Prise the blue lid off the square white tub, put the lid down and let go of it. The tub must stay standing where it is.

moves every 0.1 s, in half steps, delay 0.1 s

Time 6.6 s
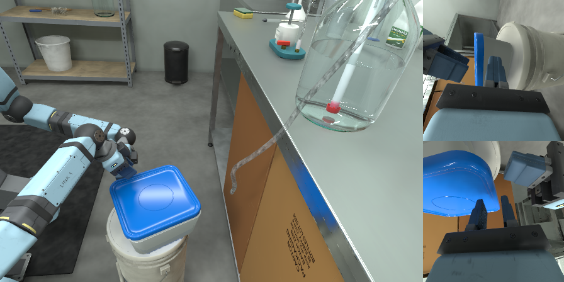C537 R445653401543587525450500587030e404619292 L436664404516521404497598520000e331636458

R500514500
hold
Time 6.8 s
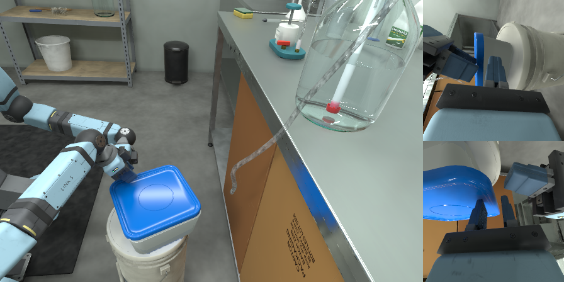C537 R445656401543587525450500587030e404619292 L436664404516521404497598520000e331636458

R500504500500500500470
hold
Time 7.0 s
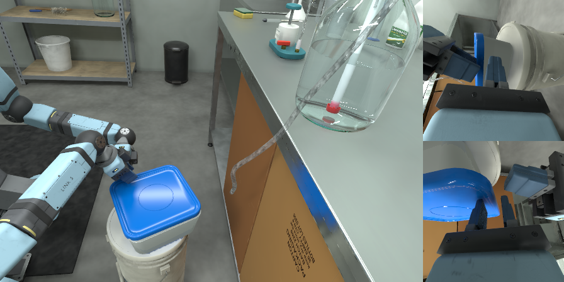C537 R445656401543587525450500587030e404619292 L436664404516521404497598520000e331636458

hold
hold
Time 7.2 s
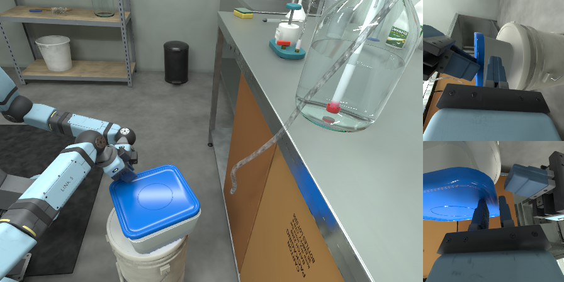C537 R445656401543587525450500587013e404619292 L436664404516521404497598520000e331636458

hold
R501494497
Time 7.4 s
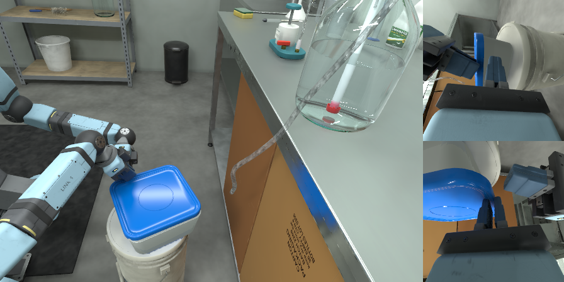C537 R445656401543587525450500587008e404619292 L436664404516521404497598520000e331636458

R501478497
R500462500
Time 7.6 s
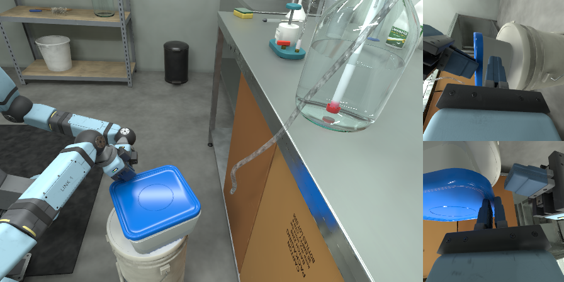C537 R445655401543587525450500587008e404619292 L436664404516521404496598520000e331636458

R499458503
R501470502
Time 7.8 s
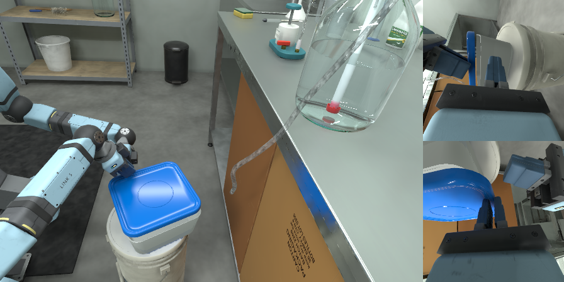C537 R445651401543587525450500587008e405619292 L436664404516521404497598520000e331636458

hold
R500498500
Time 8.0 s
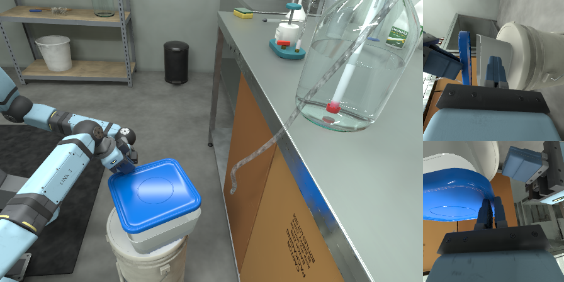C537 R445648401543587525450500587008e405618292 L436664404516521404497598520000e331636458

hold
hold
R506484487 L495500510
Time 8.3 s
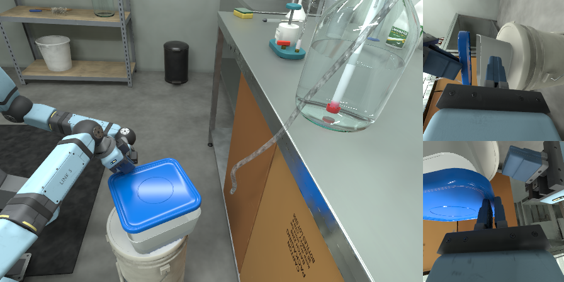C537 R445648401543587525450500587008e405618292 L436664404516521404496598520000e331636458

R515462470 L484500528
R523442456e524482462 L478500537
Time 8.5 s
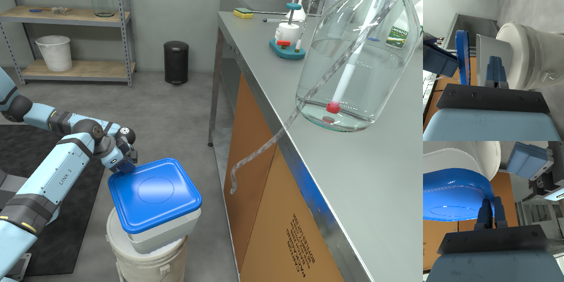C537 R446645399543587525450500587008e406617291 L435664406516521404496598521000e330636459

R531428447e529474455 L479500538
R533422443e530472452 L485498530
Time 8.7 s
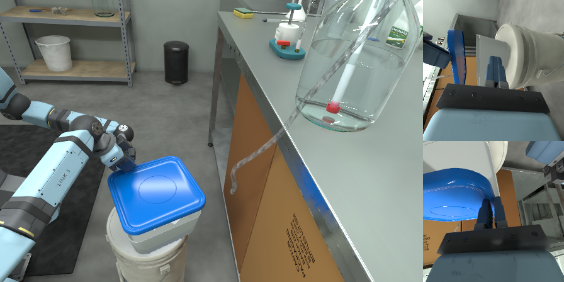C537 R449638394543587525450500587008e408616287 L432664410516521404497598521000e327636461

R532420441 L493500511
R533420438
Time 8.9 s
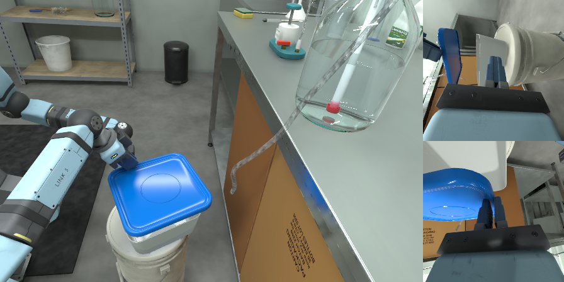C537 R453629387543587525450500587008e411613281 L431664413516521404497598521000e326635463

R533420438 L500500500500500500540
R534420440 L500500500500500500540
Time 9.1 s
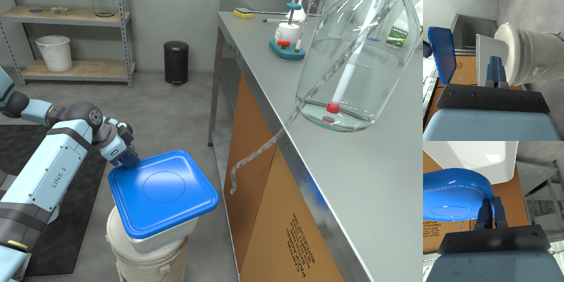C537 R456620380543587525450500587008e414610276 L431664413516521404497598520000e326635463

R535420442 L500500500500500500540
R535420442e526460459 L500500500500500500540
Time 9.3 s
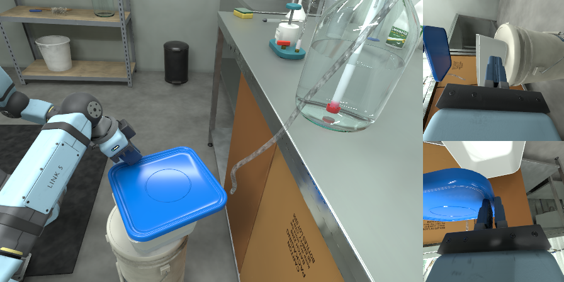C537 R460611373543587525450500587008e417606272 L431664413516521404497598520010e325635463

R537420441 L500500500500500500540
R535420442 L500500500500500500540
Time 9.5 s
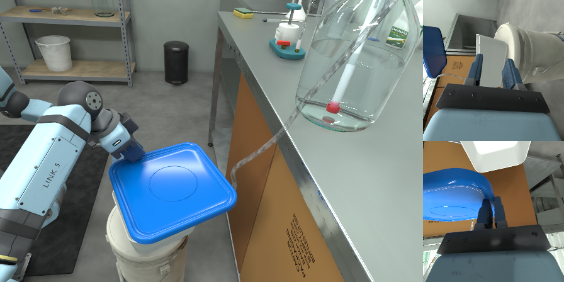C537 R464602367543587525450500587008e420602267 L431664413516521404497598520050e325635463

R536420443 L500500500500500500534
R538420442
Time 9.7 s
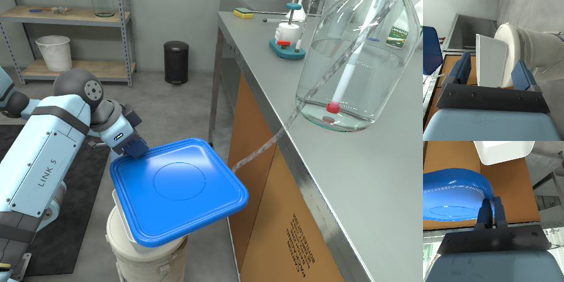C537 R468593360543587525450500587008e422598263 L431664413516521404497598520090e325635463

R539420444
R527442460
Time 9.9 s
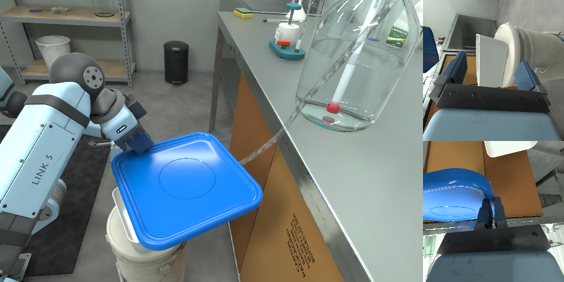C537 R472584354543587525450500587008e424593260 L431664413516521404497598520094e325635463

R511476484
R503496498
